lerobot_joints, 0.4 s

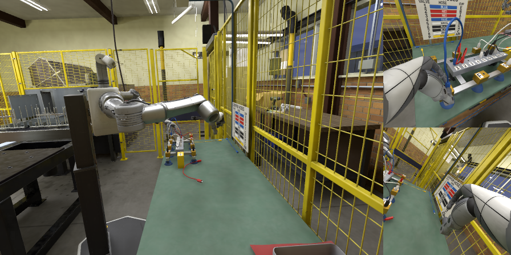R joints -1 87 4 107 126 -37 -43, 581 -471 1112, 36 31 -88, 67 57 48, 13, tips 16 31 122, 18 71 123, 7 47 80, -11 44 72. L joints 67 73 -104 104 -15 15 131, 544 188 944, -30 -48 -82, -85 52 1, 5, tips 17 -36 122, 19 -64 123, 7 -48 67, -11 -46 60. Torso joints 790. Base. Camera -3 -1354 1369, 42 88 -22, 90 -44 -4
{"right_j1.pos": -1.0, "right_j2.pos": 86.9, "right_j3.pos": 4.2, "right_j4.pos": 106.8, "right_j5.pos": 126.3, "right_j6.pos": -36.7, "right_j7.pos": -42.8, "right_grip.pos": 12, "right_thumb_x.pos": 16.4, "right_thumb_y.pos": 30.6, "right_thumb_z.pos": 121.8, "right_index_x.pos": 17.9, "right_index_y.pos": 71.4, "right_index_z.pos": 123.4, "right_middle_x.pos": 7.1, "right_middle_y.pos": 47.4, "right_middle_z.pos": 80.2, "right_ring_x.pos": -11.0, "right_ring_y.pos": 43.7, "right_ring_z.pos": 71.8, "left_j1.pos": 66.7, "left_j2.pos": 72.9, "left_j3.pos": -104.3, "left_j4.pos": 104.0, "left_j5.pos": -15.4, "left_j6.pos": 14.9, "left_j7.pos": 130.8, "left_grip.pos": 4, "left_thumb_x.pos": 17.3, "left_thumb_y.pos": -35.6, "left_thumb_z.pos": 121.6, "left_index_x.pos": 18.9, "left_index_y.pos": -64.4, "left_index_z.pos": 123.0, "left_middle_x.pos": 7.0, "left_middle_y.pos": -48.3, "left_middle_z.pos": 67.4, "left_ring_x.pos": -11.1, "left_ring_y.pos": -46.2, "left_ring_z.pos": 60.2, "t1.pos": 790.2, "forward.pos": 0.0, "left.pos": 0.0, "turn_left.pos": 0.0}

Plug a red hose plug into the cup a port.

{"right_j1.pos": -1.1, "right_j2.pos": 86.9, "right_j3.pos": 4.3, "right_j4.pos": 106.9, "right_j5.pos": 126.3, "right_j6.pos": -36.7, "right_j7.pos": -42.8, "right_grip.pos": 12, "right_thumb_x.pos": 16.6, "right_thumb_y.pos": 30.4, "right_thumb_z.pos": 121.9, "right_index_x.pos": 17.9, "right_index_y.pos": 71.3, "right_index_z.pos": 123.3, "right_middle_x.pos": 6.6, "right_middle_y.pos": 46.9, "right_middle_z.pos": 79.9, "right_ring_x.pos": -11.0, "right_ring_y.pos": 43.7, "right_ring_z.pos": 71.2, "left_j1.pos": 75.0, "left_j2.pos": 78.1, "left_j3.pos": -107.5, "left_j4.pos": 104.4, "left_j5.pos": -15.5, "left_j6.pos": 21.1, "left_j7.pos": 134.6, "left_grip.pos": 10, "left_thumb_x.pos": 16.8, "left_thumb_y.pos": -32.2, "left_thumb_z.pos": 121.6, "left_index_x.pos": 17.8, "left_index_y.pos": -69.9, "left_index_z.pos": 123.4, "left_middle_x.pos": 7.0, "left_middle_y.pos": -47.6, "left_middle_z.pos": 74.0, "left_ring_x.pos": -11.1, "left_ring_y.pos": -43.5, "left_ring_z.pos": 67.1, "t1.pos": 790.4, "forward.pos": 0.0, "left.pos": 0.0, "turn_left.pos": 0.0}
